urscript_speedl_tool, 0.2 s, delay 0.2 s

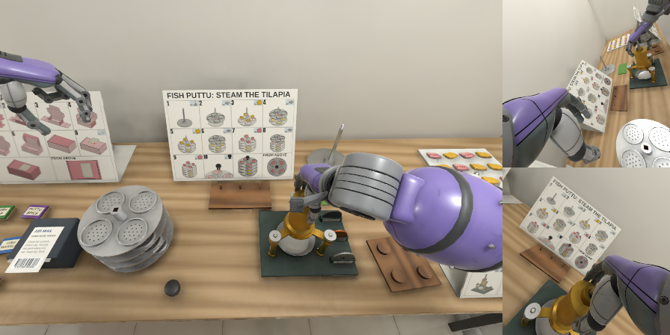R 119 418 272, 0 100 0, -7 0 100, 64, tips 13 8 124, 24 86 125, 6 87 125, -10 41 57. L -356 259 352, 0 100 0, -77 0 -64, 52, tips 15 -13 125, 24 -80 125, 6 -80 125, -10 -40 66. Base. Head 0 48. Camera 622, 0 74 67, 100 0 0

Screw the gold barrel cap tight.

speedl(in_tool([0.000, -0.003, -0.001, 0.02, 0.02, -1.94]), a=5) # right
rq_move(57) # right
set_thumb([0.004, -0.008, 0.000]) # right
set_index([0.000, 0.000, 0.000]) # right
set_middle([0.000, 0.000, 0.000]) # right
set_ring([0.000, -0.004, 0.023]) # right
speedl(in_tool([0.000, 0.000, 0.000, 0.00, 0.00, 0.00]), a=5) # left
rq_move(117) # left
set_thumb([0.000, 0.000, 0.000]) # left
set_index([0.000, 0.000, 0.000]) # left
set_middle([0.000, 0.000, 0.000]) # left
set_ring([0.000, 0.000, 0.000]) # left
set_base([0.000, 0.000, 0.00])
set_head([0.00, 0.00])
